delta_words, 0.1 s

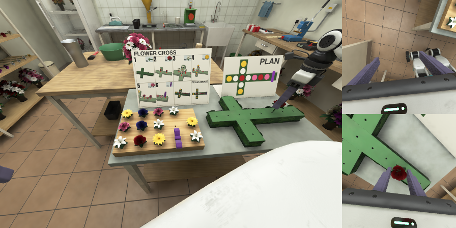R 516 359 409, 0 100 0, 82 0 57, 48. L -401 251 39, 0 100 0, 90 0 44, 128. Base. Head -26 46. Camera 426, 0 73 69, 100 0 0

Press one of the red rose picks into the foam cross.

R down 9 tipaway 0 close 9 L right 0 B500500500 E500500
